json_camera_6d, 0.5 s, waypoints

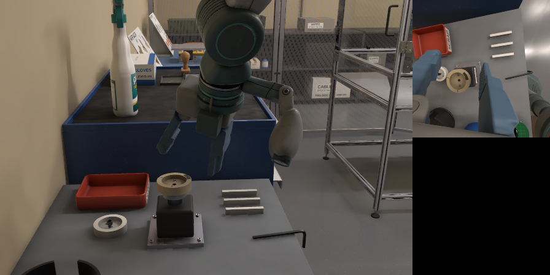R 7 44 689, -8 74 67, 92 32 -23, 74. Camera 392, 0 -94 -34
{"arm": {"position": [0.007, 0.044, 0.689], "rotation": [0.381, -0.600, 0.704, 0.921, 0.316, -0.230], "gripper": 0.074}}

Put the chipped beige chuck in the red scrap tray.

{"arm": {"position": [-0.025, 0.028, 0.686], "rotation": [-0.397, -0.696, 0.599, 0.904, -0.182, 0.387], "gripper": 0.074}}
